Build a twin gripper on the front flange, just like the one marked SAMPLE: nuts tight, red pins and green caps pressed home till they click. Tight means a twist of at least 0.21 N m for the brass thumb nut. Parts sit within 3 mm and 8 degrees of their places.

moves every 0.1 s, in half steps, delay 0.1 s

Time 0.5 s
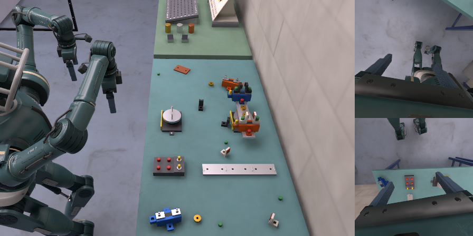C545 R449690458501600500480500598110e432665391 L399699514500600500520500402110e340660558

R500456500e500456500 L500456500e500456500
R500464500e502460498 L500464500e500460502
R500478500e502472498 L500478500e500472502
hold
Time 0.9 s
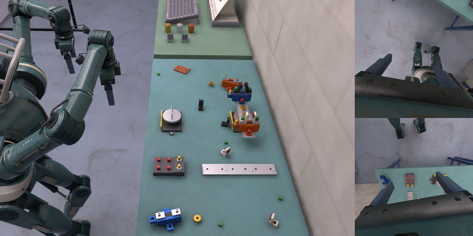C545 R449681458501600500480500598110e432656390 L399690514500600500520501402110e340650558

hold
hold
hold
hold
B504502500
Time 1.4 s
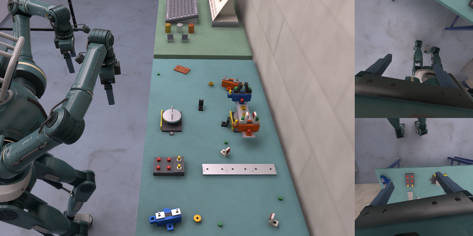C545 R449681458501600500480500598110e432655390 L399689514500600500520500402110e340649558

L500500500 B512506501
B521510502
B529515503
B537519504
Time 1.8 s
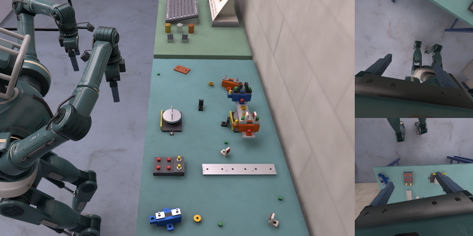C545 R454680462501600500480500598110e437655394 L404689518500600501521501402110e344649562

B544522505
B550525506
B554527506
B557528506
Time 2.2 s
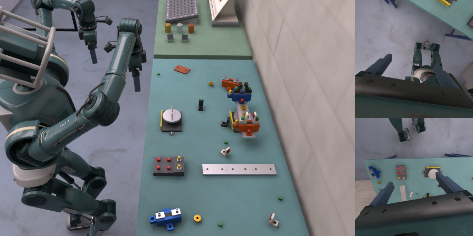C545 R472681479501600500478500598110e454655408 L421689534500600501522501402110e359649575

B559530506
B559530506
B558529506
B555528506
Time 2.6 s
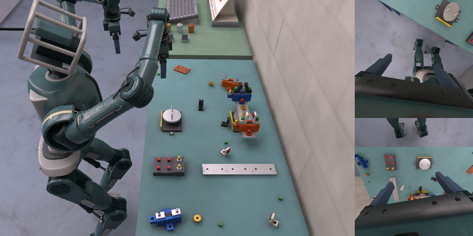C545 R494681500501600500476500597110e478655429 L443690554500600500524500403110e379649593

B552526506
B547524505
B542521505
B535518504
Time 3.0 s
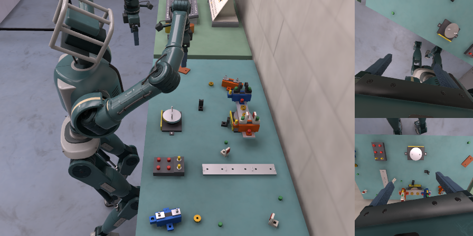C545 R513681518501600500474500597110e498655447 L460689571500600500526500403110e397649610

B527513503
B518509502
B509505501
hold
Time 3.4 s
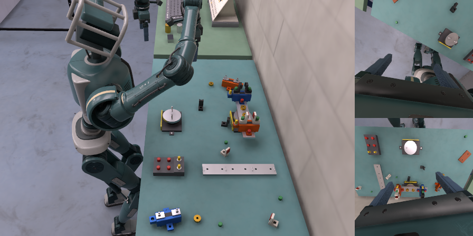C545 R522681527501600500474500596110e509655458 L469690580499600500526500404110e406649619

hold
hold
hold
hold
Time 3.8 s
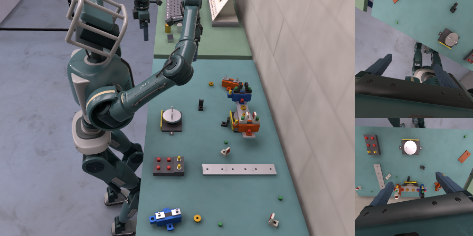C545 R522680526501600500474500596110e510655458 L468689579500600500526500404110e407649620

hold
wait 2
L502500504500498500500
L504498510498492498500
L506496520496486494500
